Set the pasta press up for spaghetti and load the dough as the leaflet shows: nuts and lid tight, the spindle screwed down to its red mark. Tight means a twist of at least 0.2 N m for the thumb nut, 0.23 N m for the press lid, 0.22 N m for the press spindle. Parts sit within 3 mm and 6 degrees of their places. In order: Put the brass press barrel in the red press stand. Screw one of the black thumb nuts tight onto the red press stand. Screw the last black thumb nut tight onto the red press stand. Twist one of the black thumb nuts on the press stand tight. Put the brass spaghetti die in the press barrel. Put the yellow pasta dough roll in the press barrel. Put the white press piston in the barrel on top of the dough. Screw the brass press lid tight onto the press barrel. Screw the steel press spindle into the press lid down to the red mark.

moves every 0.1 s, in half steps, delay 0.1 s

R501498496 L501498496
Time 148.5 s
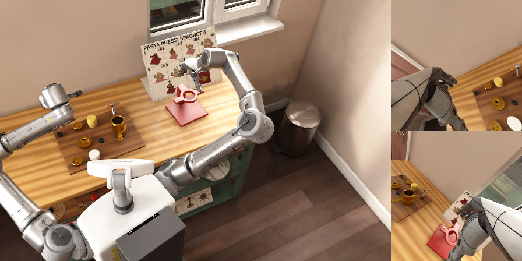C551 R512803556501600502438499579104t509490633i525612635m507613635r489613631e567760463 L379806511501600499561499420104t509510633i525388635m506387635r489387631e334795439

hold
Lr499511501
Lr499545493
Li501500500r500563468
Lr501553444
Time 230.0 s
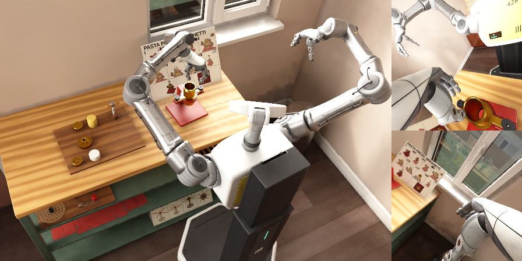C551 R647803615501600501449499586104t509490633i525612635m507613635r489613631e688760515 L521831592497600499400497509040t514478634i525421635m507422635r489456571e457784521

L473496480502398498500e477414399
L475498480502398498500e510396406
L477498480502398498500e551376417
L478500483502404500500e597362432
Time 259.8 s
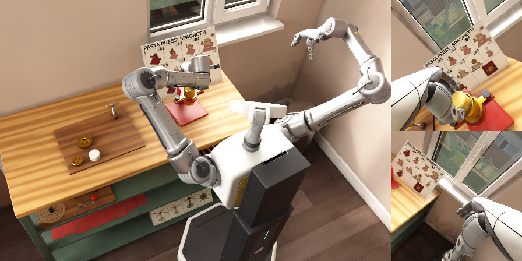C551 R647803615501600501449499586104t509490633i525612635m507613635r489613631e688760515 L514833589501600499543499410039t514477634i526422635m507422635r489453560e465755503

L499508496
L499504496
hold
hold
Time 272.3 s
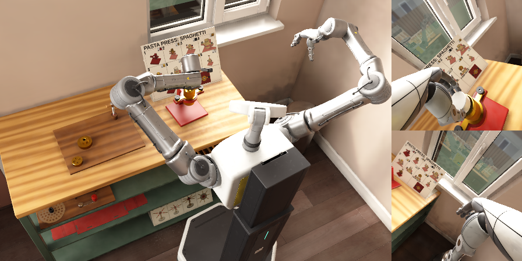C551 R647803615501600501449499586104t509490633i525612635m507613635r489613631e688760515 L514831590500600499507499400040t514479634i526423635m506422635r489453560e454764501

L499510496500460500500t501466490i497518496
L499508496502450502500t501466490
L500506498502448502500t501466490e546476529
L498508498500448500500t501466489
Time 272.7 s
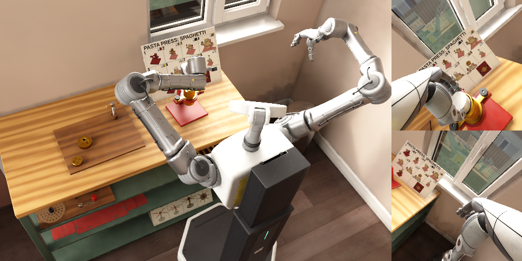C551 R647803615501600501450499586104t509490633i525612635m507613635r489613631e688760515 L514834590501600499539499408041t514479634i526423636m507422635r489453560e460761506

L499508496500448500500t501465489
L499508496500450502500t501466489
L498506498500454502500t501466489
L499504496500470502500t501466489
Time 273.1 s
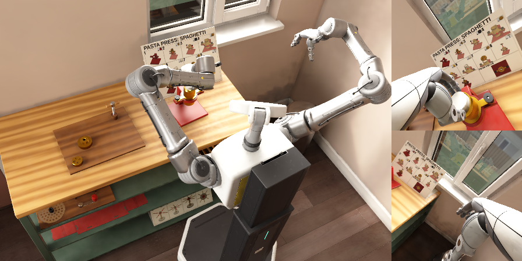C551 R647803615501600501450499586104t509490633i525612635m507613635r489613631e688759515 L514836590501600500570499428037t514477634i526424635m507423635r489453560e469758512

L499500496500488500500t503465489i498519495m499519494
Lt503468490i498517495
Lt503470491i498516495m499517494
Lt503472492i497515496m500516495
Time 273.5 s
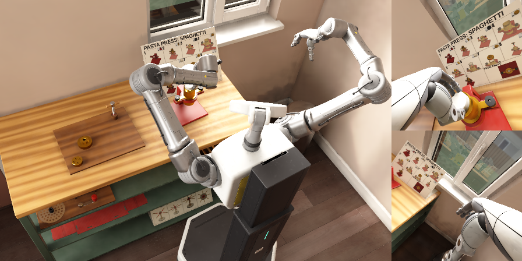C551 R647803615501600501449499586104t509490633i525612635m507613635r489613631e688759515 L514836590501600500573499432036t514476634i527426635m506424635r489453560e471758512

Lt502474494i497513497m500514496
Lt502480496i498510498m500511497
Lt501493499i500504499m500504499
L499500496t500499500i500501500m500501500
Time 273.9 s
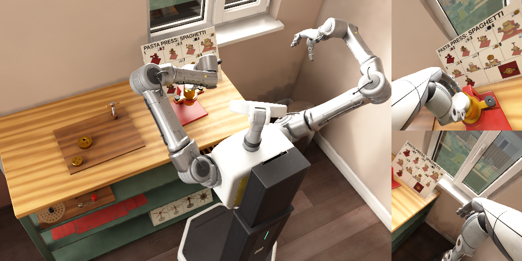C551 R647803615501600501450499586104t509490633i525612635m507613635r489613631e688759515 L513836590501600500573499432039t514479634i527425636m506423636r489453560e471758512

L499498496500500500500i500500499m500500499
Lt500498500i499500500m500500499e508496501
Lt500498499i499500499m500500499
Lt500500499i499498500m500498500
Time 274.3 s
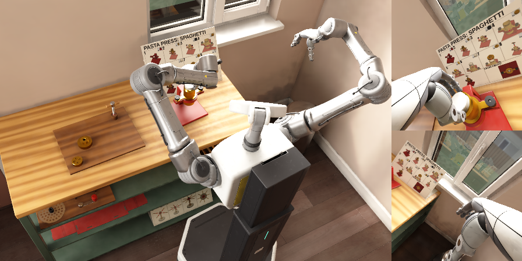C551 R647803615501600501449499586104t509490633i525612635m507613635r489613631e688760515 L514836590501600500574499432044t513481634i527422636m506420635r489453560e472757512

Lt500503499i499493500m500495500r500501503
Lt499506499i499489500m500491500r500503507
Lt499506500i499490500m501492500r500503507
Li500495500m501496500r500502506
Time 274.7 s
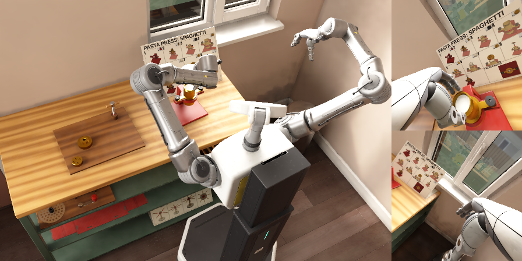C551 R647803615501600501449499586104t509490633i525612635m507613635r489613631e688760515 L513835590501600500574499432058t513486633i526412635m506412635r489456566e471757512

Lt500501501i500499500r500501504
Li500501500r500500503
Lt500501500i500499500m500499500
L499494496t499504500i500496500m500495500
L499490496t499508500i500492500m500492500
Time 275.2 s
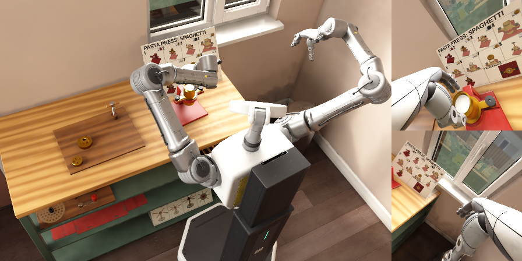C551 R647803615501600501449499586104t509490633i525612635m507613635r489613631e688760515 L513836590501600500573499432061t512488634i526411635m507411635r489456571e471757512

L491482493t498510500i500490500m500490500
L478478487t499509500i500491500m500491500
L449488474
L423502462500498500500
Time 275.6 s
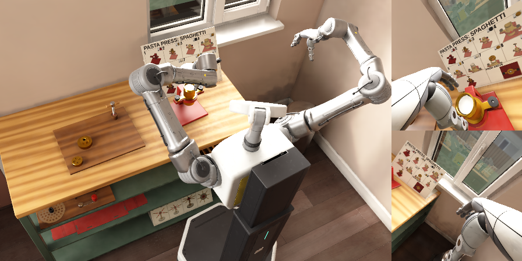C551 R647803615501600501449499586104t509490633i525612635m507613635r489613631e688760515 L511833589501600500573499432082t511498634i526400636m507400635r489456571e470756510

L400514453e432514439
L391522447500496500500e430520431
L389526447500496500500e428528428
L389530447500496500500e430534427
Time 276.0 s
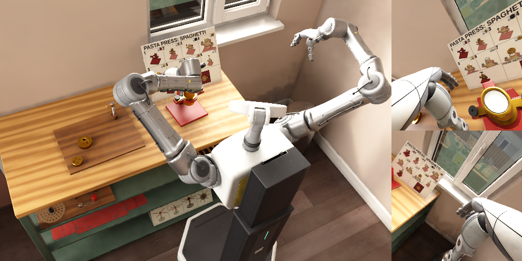C551 R647803615501600501449499586104t509490633i525612635m507613635r489613631e688760515 L492835580501600500574499433087t510501634i526398636m507398635r489456571e455759496

L387532446500496500500e435538423
L387534446498494500500e441542422
L389534447500494502500e447542421
L391534447500494502500e453542420
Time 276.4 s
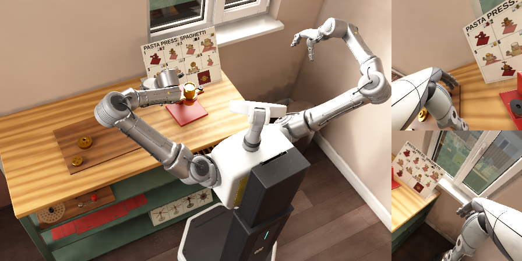C551 R647803615501600501449499586104t509490633i525612635m507613635r489613631e689760515 L468842569501600499577499436087t510501634i526398636m507398635r489456571e441767479

L393534447e460544419
L391536445500494500500e468544418
L391536445500494500500e473542421
L391538447500494500500e479540426
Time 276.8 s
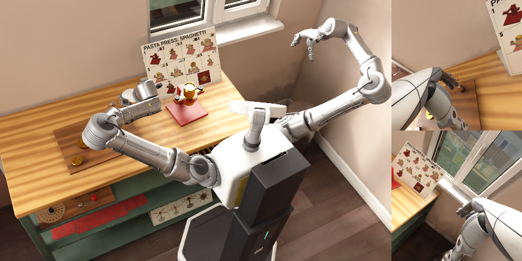C551 R647803615501600501449499586104t509490633i525612635m507613635r489613631e689760515 L445850558501600499579499438087t510501634i526398636m507398635r489456571e432776461

L390538449e486538435
L390540449500496502500e489536438
L391538447502494502500e493534442
L393538445e496530447
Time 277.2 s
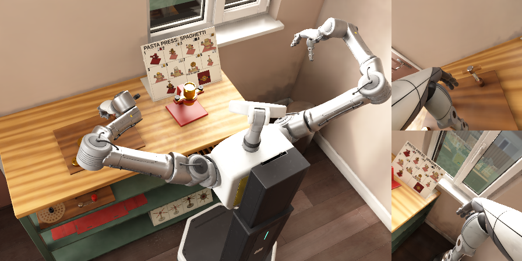C551 R647803615501600501449499586104t509490633i525612635m507613635r489613631e689760515 L421858547501600499581498441087t510501634i526398636m507398635r489456571e429784446

L395538446502496500500
L400536451500496500500
L419528461
L445518474
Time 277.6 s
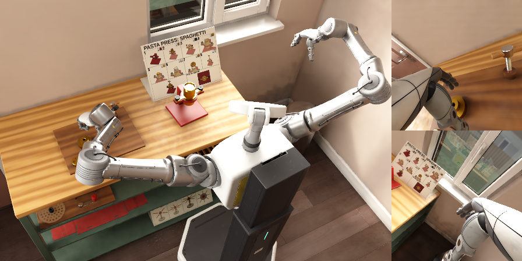C551 R647803615501600501449499586104t509490633i525612635m507613635r489613631e689760515 L399867536502600499582498443087t510501634i526398636m507398635r489456571e428790436

L472508484
L491502493
hold
L502498500
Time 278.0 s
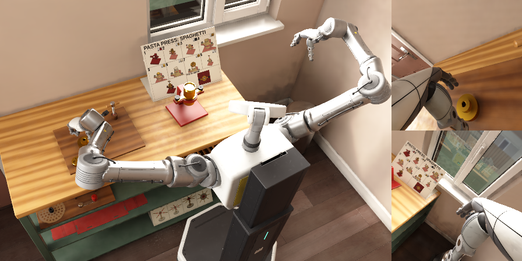C551 R647803615501600501449499586104t509490633i525612635m507613635r489613631e689760515 L391870533501600499583498444087t510501634i526398636m507398635r489456571e428792434

hold
hold
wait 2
L504498501
hold
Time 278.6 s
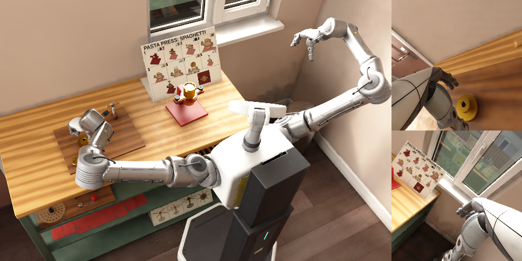C551 R647803615501600501449499586104t509490633i525612635m507613635r489613631e688760515 L391869533501600499583499444087t510501634i526398636m507398635r489456571e428792434

hold
hold
L502526498
L502550498
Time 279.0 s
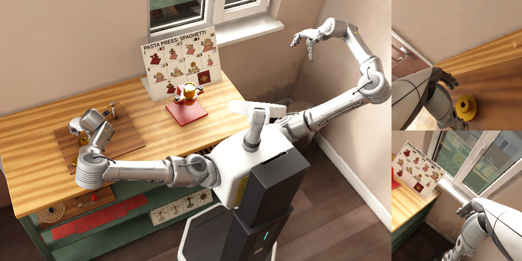C551 R647803615501600501449499586104t509490633i525612635m507613635r489613631e688760515 L391871533501600499583499444087t510501634i526398636m507398635r489456571e428792435

L502556498e493510517
L500544498e494510515
L502524498e497506510
L503508496
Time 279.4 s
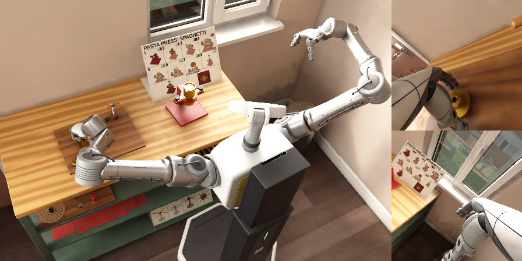C551 R647803615501600501449499586104t509490633i525612635m507613635r489613631e688760515 L391881533501600499583498444087t510501634i526398636m507398635r489456571e427794438

hold
hold
hold
L498498498i500501500m500502500
L497498495t501496500i500505500m500505500
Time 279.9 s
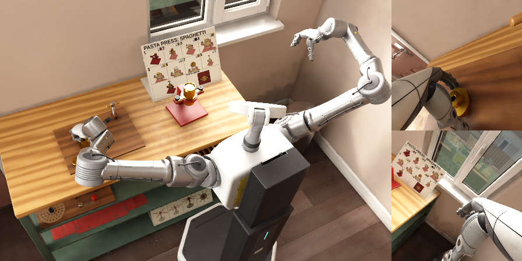C551 R647803615501600501450499586104t509490633i525612635m507613635r489613631e688760515 L392881533501600499583499444087t510501634i526398636m507398635r489456571e427794438

Lt501493500i500508500m500508500
Lt502490500i500510500m500510500
Lt502490500i500510500m500511500
Lt502490500i500511500m500511500
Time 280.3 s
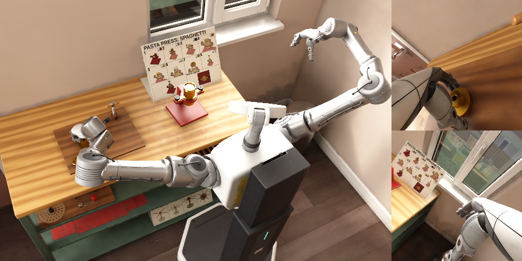C551 R647803615501600501449499586104t509490633i525612635m507613635r489613631e688760515 L391881533501600499583499444068t512492634i526408636m507408635r489456571e427794437

Lt502491500i500505500m500500499
Lt500493500i499503500m500503499
Lt501482498i499507499m500508498r500500497
Lt501474497i499512499m499514498
Lt501475497r500500497
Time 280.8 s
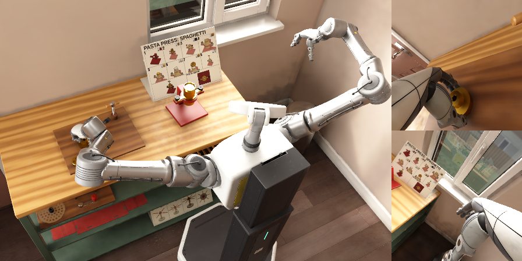C551 R647803615501600501449499586104t509490633i525612635m507613635r489613631e688760515 L391881533501600499583499444062t512489634i526411636m507410635r489456570e427794437

Lt502473495i499515498m499515497r500500497
L500496498t502473495m500515497r500500497
L502490498t502473495r500500497
L510474501t502473496i498514499r500499497
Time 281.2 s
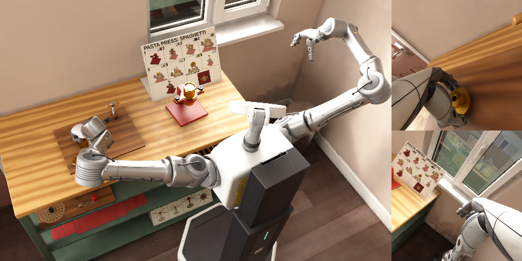C551 R647803615501600501449499586104t509490633i525612635m507613635r489613631e688760515 L391881533501600499583498444060t512488634i526412635m507411635r489456566e427794437

L525456510t502473496r500499497
L553442522502498500500t502473496r500499497
L579434536500496500500t502472496r500499498
L597436543500494500500t502472496i499513498e504468541
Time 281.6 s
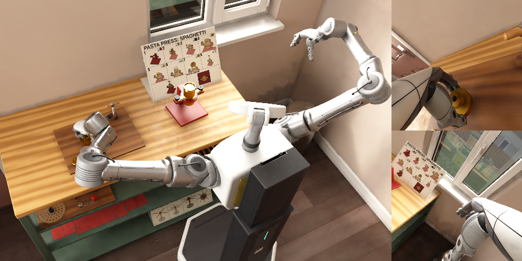C551 R647803615501600501449499586104t509490633i525612635m507613635r489613631e688760515 L396874535501600500583499444060t512488634i526412636m507411635r489455562e427792436

L604440548500490500500t502472496r500498499
L606444548498488500500t501472495
L606448548498490500500t501472495
L606450546498490500500t501472495e514458581
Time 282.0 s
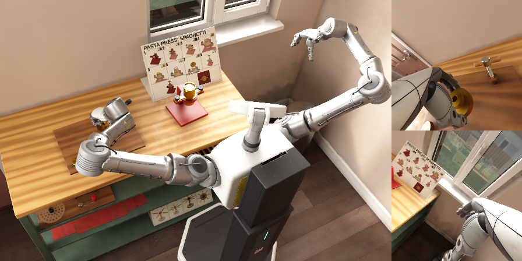C551 R647803615501600501450499586104t509490633i525612635m507613635r489613631e688760515 L417862545501600500587499450060t512489634i526413635m507412635r489453560e428786446

L604450546500488500500t501472495e521452586
L606448546500486500500t501472495e528450593
L606448546498486500500t501473495e536448596
L606450548498488500500t501473495e544448598
